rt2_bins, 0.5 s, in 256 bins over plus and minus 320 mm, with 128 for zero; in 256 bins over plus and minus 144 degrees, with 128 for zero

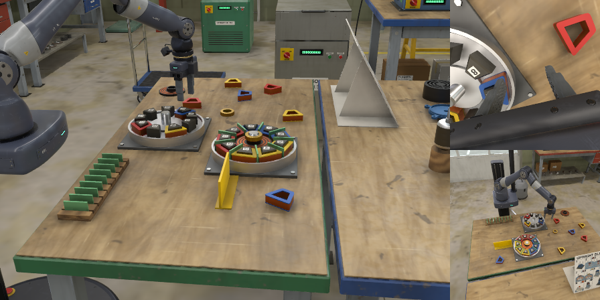R 469 431 86, 1 0 -100, 29 96 0, 66. Base. Camera 803 -1153 641, -12 89 -43, 99 12 -3

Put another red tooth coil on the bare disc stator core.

0 127 167 118 128 128 144 103 128 128 128
